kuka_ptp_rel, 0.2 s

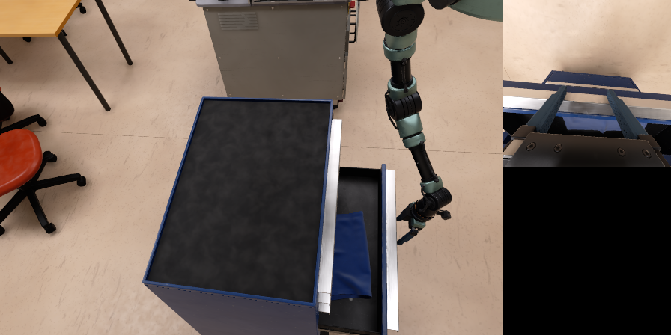R joints 36 -8 -107 51 -25 -64 130, 135 222 637, 20 -21 -96, 71 71 0, 79. Torso joints 746. Camera 748 535 1971, -23 -53 -82, -81 57 -15

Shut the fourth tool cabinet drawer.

PTP_REL {A1 -5.95, A2 5.70, A3 0.40, A4 1.44, A5 4.07, A6 -2.57, A7 2.50}
